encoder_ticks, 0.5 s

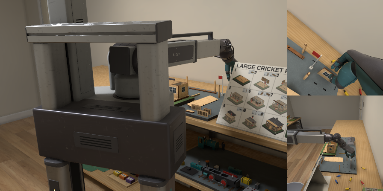R joints 15 86 207 -6 -50 11, 818 -212 122, 0 0 -100, 92 -40 0, 15, tips 15 33 122, 24 62 123, 7 63 123, -8 31 78, -18 32 70. Torso joints 715. Base. Camera -973 -523 550, 87 41 -27, 42 -91 -5
2223,3032,207,1976,1479,2169,15,15,33,122,24,62,123,7,63,123,-8,31,78,-18,32,70,715,0,0,2048

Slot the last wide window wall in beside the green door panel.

2229,3023,216,1968,1492,2171,16,15,32,122,24,63,123,7,64,123,-9,31,77,-18,32,70,715,0,0,2048
